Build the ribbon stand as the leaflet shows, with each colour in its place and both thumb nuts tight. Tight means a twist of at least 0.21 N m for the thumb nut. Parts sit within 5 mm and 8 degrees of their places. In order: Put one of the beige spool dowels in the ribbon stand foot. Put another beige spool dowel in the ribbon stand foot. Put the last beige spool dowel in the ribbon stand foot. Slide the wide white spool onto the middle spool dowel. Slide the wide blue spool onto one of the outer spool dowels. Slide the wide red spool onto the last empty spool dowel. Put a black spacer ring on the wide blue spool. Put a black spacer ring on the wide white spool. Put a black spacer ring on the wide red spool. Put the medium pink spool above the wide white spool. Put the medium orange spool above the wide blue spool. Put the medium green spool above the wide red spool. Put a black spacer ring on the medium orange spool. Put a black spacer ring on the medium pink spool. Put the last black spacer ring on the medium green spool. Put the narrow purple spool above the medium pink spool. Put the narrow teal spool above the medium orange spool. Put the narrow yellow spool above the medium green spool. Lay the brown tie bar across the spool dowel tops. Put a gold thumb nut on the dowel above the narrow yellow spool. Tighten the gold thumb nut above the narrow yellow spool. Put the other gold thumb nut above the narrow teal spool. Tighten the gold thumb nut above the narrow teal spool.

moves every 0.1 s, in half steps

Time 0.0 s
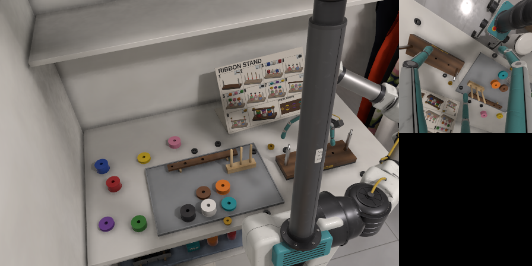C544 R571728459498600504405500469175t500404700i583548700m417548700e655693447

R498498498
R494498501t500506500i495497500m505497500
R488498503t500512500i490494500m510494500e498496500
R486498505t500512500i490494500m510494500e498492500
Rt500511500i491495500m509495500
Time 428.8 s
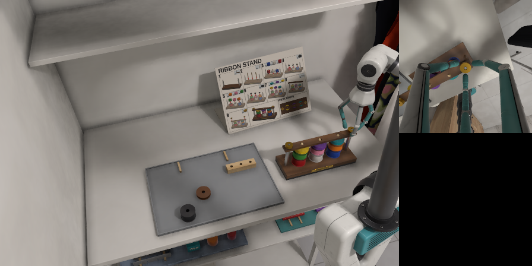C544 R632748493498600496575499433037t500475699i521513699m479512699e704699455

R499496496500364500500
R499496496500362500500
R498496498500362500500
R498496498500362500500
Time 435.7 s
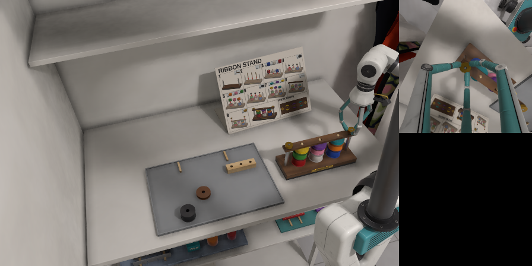C544 R626748500498600504409500458023t500481699i516507699m488512699e704698455

R501496496500526500500i478495493m510477492
R501496496500526500500i478496493m510476492
R498496498500496500500
hold
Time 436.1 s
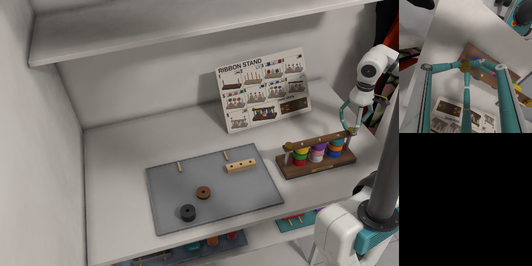C544 R626748500498600504407500464023t500481699i516507699m488512699e704698455

Ri478498493m510475492
hold
hold
R500496498500512500500
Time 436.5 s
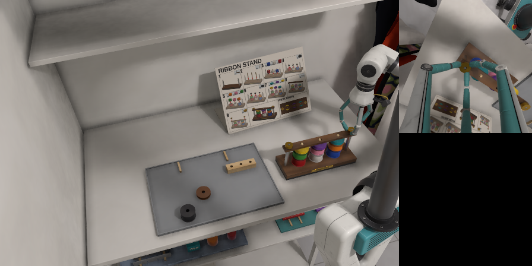C544 R626748500498600503408500460023t500481699i515508698m488511699e704698455

R500496498500522500500
R500496498500522500500
hold
hold
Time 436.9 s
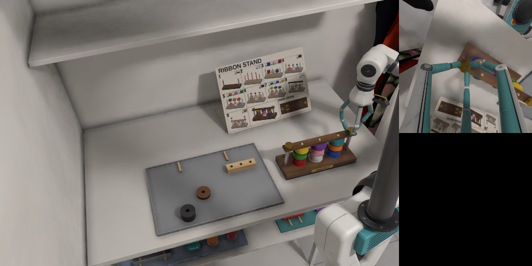C544 R626748500499600503405500469023t500481699i515508699m488512699e704698455

hold
hold
R501496496502476500500t500508498i489498497m507490497
R501496496502452500500t500499500i500500501m500500501
R500496498500452500500i501500500m499500500
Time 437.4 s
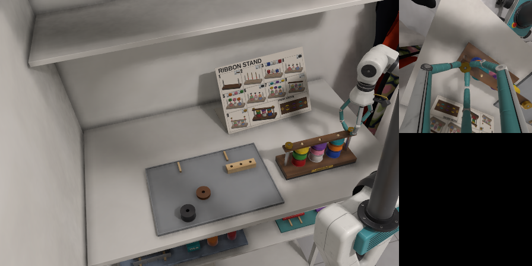C544 R626748500498600504407500463024t500481699i516509699m488512699e704698454

R498498498t500498500i501500500m499500500
Rt500498500i502500499m499500499
Rt500497500i502500499m498501499
Rt500495500i506503500m492502500
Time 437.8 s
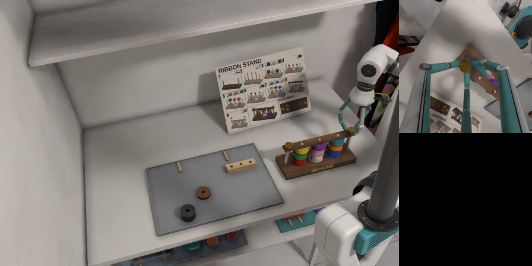C544 R626748499498600503415500448029t500478699i518510699m486513699e704698455

Rm492501500
hold
R500494498t500499500m497500500e502510498
R501490496m498499500
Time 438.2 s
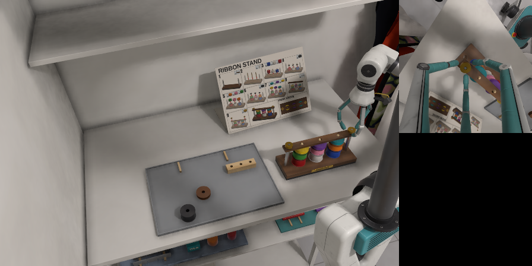C544 R626748499498600503415500448041t500473699i523513699m477514699e704698455

R498476489500498500500
R494450477502496500500
R483436448502486500500t500493500i506504500m495503500
R470436416502474500500t500488500i510507500m490506500
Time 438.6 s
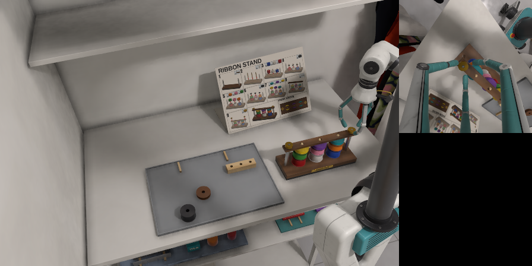C544 R625742496497600504416500446045t500471699i525514699m475514699e704699456

R460446390500462500500t500488500i511507500m489507500
R457452375498458500500t500493500m493504500
R462460378498462498500e492490513
R467470397498474500500e492484509
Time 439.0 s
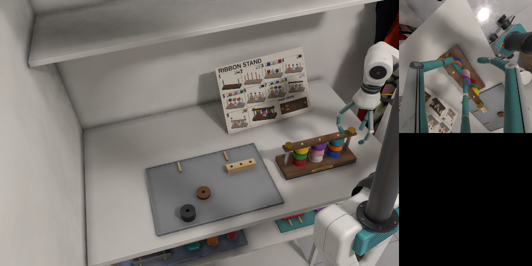C544 R619734477497600504430500429069t500459699i535521699m465520699e701700459

R478480425498486500500e500482500
R487488457
hold
hold
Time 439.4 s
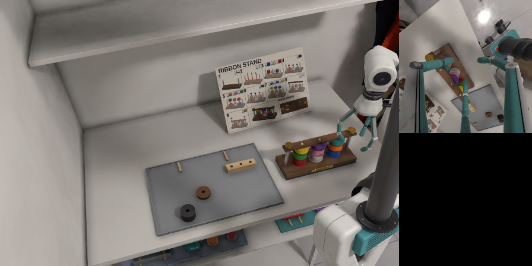C544 R616732467497600503434500425069t500459699i536521699m465520699e700698460

hold
hold
hold
R499498496
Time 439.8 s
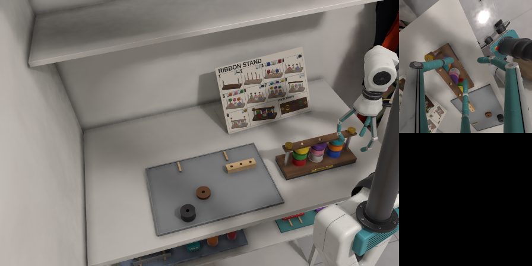C544 R616732467497600503434500425069t500459699i536521699m465520699e700698460

hold
hold
hold
hold
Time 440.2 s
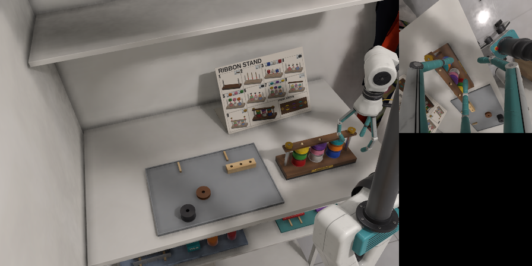C544 R616732467497600502434500425069t500459699i536521699m465520699e700698460

done
